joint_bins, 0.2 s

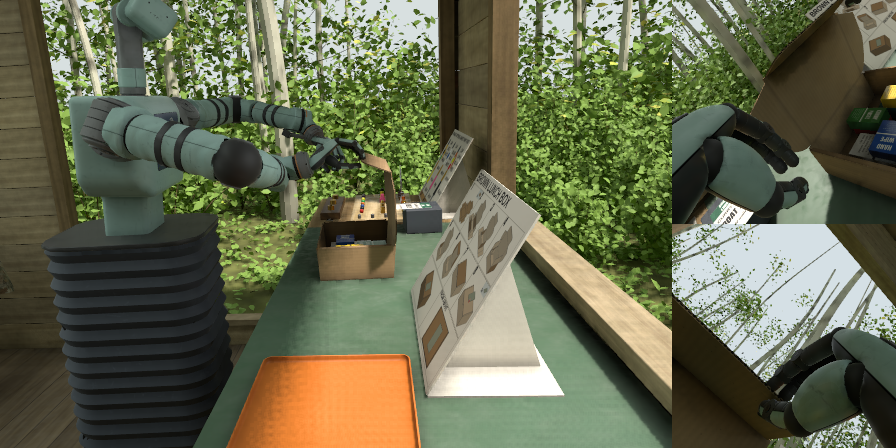R joints 71 42 -82 115 5 -113 137, 552 -69 273, 91 -2 -41, 41 -1 91, 10, tips 14 29 104, 18 51 106, 3 52 106. L joints 54 86 -56 115 102 -33 20, 481 234 216, 9 -33 -94, -83 50 -25, 12, tips 13 -28 103, 17 -51 103, 4 -56 104. Torso joints 312. Base. Camera 505 -1352 434, -1 97 -24, 100 0 -6

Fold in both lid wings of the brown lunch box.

122 141 134 145 133 130 128 75 127 126 129 127 133 127 128 130 128 130 120 127 117 131 130 142 38 127 139 131 128 120 130 128 125 129 128 128 128 128
